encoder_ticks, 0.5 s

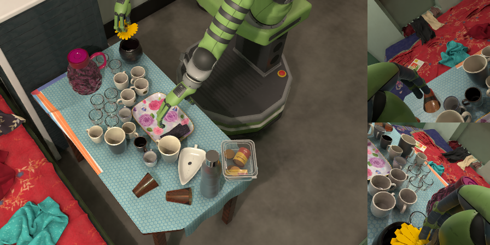R joints 9 27 6 138 9 -19 -44, 503 -192 794, 0 -1 -100, 91 42 0, 27, tips 15 20 147, 24 62 144, 6 63 145. L joints -9 27 -24 114 6 1 -21, 640 331 866, 0 0 -100, -100 0 0, 118, tips 15 27 141, 23 -110 144, 6 -110 144. Torso joints 405. Camera 1122 996 2116, -32 -42 -85, -78 63 -2
2147,2355,2118,3619,2146,1837,1544,27,15,20,147,24,62,144,6,63,145,1941,2354,1774,3342,2113,2062,1811,118,15,27,141,23,-110,144,6,-110,144,405

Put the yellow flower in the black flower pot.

2126,2394,2113,3604,2160,1811,1544,12,16,29,147,22,56,142,6,58,143,1941,2354,1775,3342,2113,2062,1811,118,15,27,141,23,-110,144,6,-110,144,405
